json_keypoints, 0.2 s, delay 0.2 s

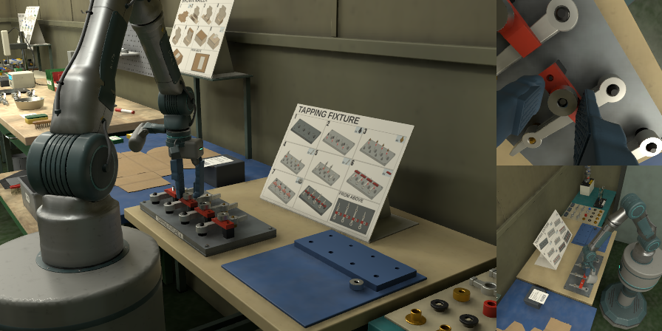R 415 251 69, 0 0 -100, -53 85 0, 35. Base. Camera -344 -984 560, 60 75 -28, 78 -63 -3
{"arm": {"points": [414.9, 251.8, 188.7, 429.9, 228.2, 68.8, 400.8, 274.7, 68.6]}, "base": [0.0, 0.0, 0.000]}

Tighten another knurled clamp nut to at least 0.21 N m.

{"arm": {"points": [407.1, 238.3, 188.3, 434.8, 236.6, 68.3, 380.0, 239.7, 68.2]}, "base": [-0.2, 0.0, 0.000]}
